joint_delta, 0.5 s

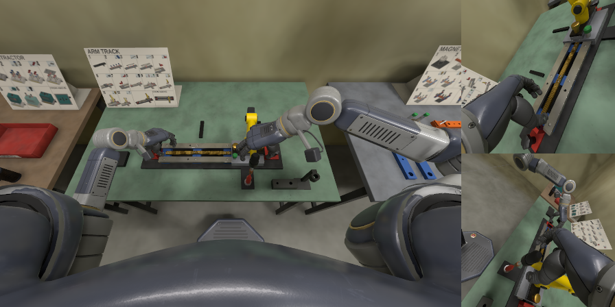R joints 57 80 -94 118 100 -59 -34, 335 -80 278, -2 2 -100, 1 100 2, 65, tips 15 7 124, 23 87 126, 6 86 125, -10 39 64, -21 39 58. L joints 89 36 -88 99 56 -66 -32, 442 270 134, 0 0 -100, -82 57 0, 43, tips 15 -18 124, 24 -76 126, 6 -76 125, -10 -40 66, -22 -39 60. Torso joints 754. Base. Head 0 62. Camera 97 0 746, 47 0 -88, 0 -100 0

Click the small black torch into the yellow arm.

R571530579520587426462501t500500500i500500500m500500500r500502502l500500501 L501500499502499499501501t500500500i500500500m500500500r500500500l500500500 B500500500 E500500
